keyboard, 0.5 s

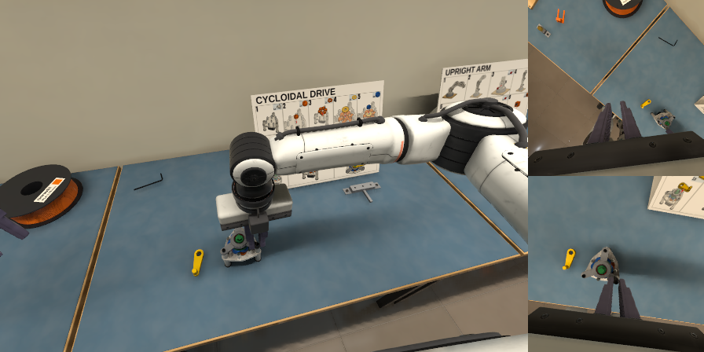R -17 476 227, 0 100 0, 97 0 23, 13. L -346 272 132, 0 100 0, 45 0 89, 21. Base. Head -9 48. Camera 577, 0 74 67, 100 0 0

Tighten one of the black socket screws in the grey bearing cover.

R> f5 w1 q58
